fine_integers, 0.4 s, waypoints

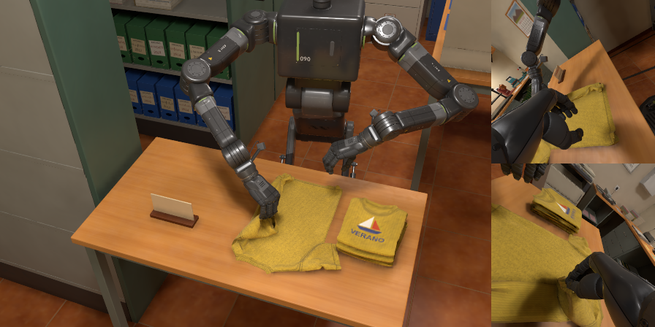R 546 -88 72, 0 0 -100, 43 90 0, 0, tips 16 47 124, 23 53 126, 4 50 127, -12 47 122, -27 49 109. L 375 109 140, 2 -18 -98, -17 97 -18, 30, tips 15 -24 124, 21 -69 125, 4 -69 125, -13 -69 122, -27 -71 109. Base. Camera 1717 157 1260, -75 -20 -64, -22 98 -5
54593,-8798,7194,-6983,-30592,-40,0,1631,4703,12369,2273,5316,12625,369,4992,12685,-1233,4698,12169,-2720,4858,10874,37451,10850,13963,-2656,31081,-2785,2955,1506,-2442,12421,2092,-6887,12550,436,-6906,12512,-1252,-6945,12157,-2747,-7131,10938,0,0,0

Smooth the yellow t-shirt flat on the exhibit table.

57465,-6607,8087,-8054,-30379,-39,0,2186,8791,9642,1801,2648,11216,530,3412,11763,-1202,4735,12197,-2705,4845,10868,37471,10901,13954,-2655,31080,-2790,2966,1497,-2454,12421,2089,-6893,12548,439,-6912,12509,-1249,-6950,12154,-2743,-7149,10938,0,0,0
